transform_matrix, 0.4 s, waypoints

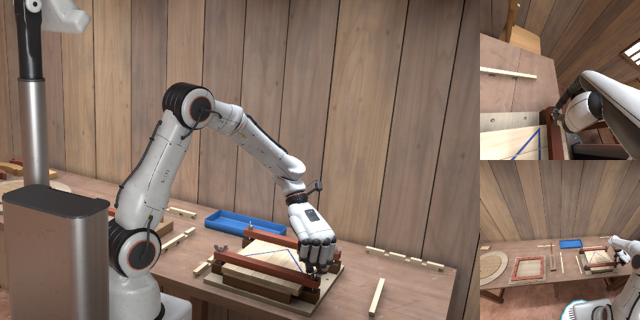R 457 -346 115, -1 0 -100, -55 -84 0, 0, tips 19 51 175, 23 83 177, 9 61 99, -14 57 89, -30 57 80. Base. Camera -825 -661 790, 88 39 -27, 42 -91 6
matrix: 0.837 -0.547 -0.006 0.457 -0.547 -0.837 0.004 -0.346 -0.007 -0.001 -1.000 0.115; gripper: 0.000; thumb: 0.019 0.051 0.175; index: 0.023 0.083 0.177; middle: 0.009 0.061 0.099; ring: -0.014 0.057 0.089; little: -0.030 0.057 0.080
base: 0.000 0.000 0.000

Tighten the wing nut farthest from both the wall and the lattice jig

matrix: 0.929 -0.370 -0.006 0.459 -0.370 -0.929 0.002 -0.340 -0.006 0.001 -1.000 0.140; thumb: 0.022 0.054 0.175; index: 0.023 0.080 0.176; middle: 0.010 0.061 0.092; ring: -0.014 0.059 0.082; little: -0.030 0.058 0.075
